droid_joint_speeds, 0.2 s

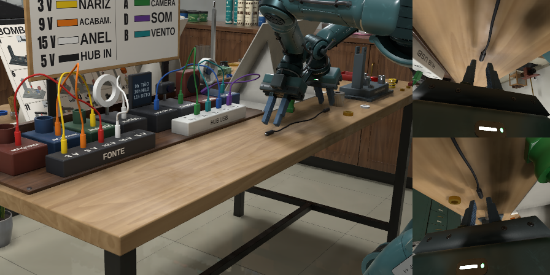R joints 99 39 -124 104 -105 92 -24, 439 -305 40, 0 -57 -82, 100 0 0, 24. L joints 94 -8 -120 73 -83 96 -13, 440 32 39, 0 57 -82, -100 0 1, 24. Torso joints 355. Base. Camera -235 1259 385, 56 -78 -27, -81 -59 3

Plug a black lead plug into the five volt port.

[-0.18, -0.18, -0.07, -0.19, -0.10, -0.01, 0.09, 0.78, -0.19, -0.19, -0.14, -0.30, -0.06, 0.05, -0.06, 0.78, 0.000, 0.000, 0.000, 0.00]
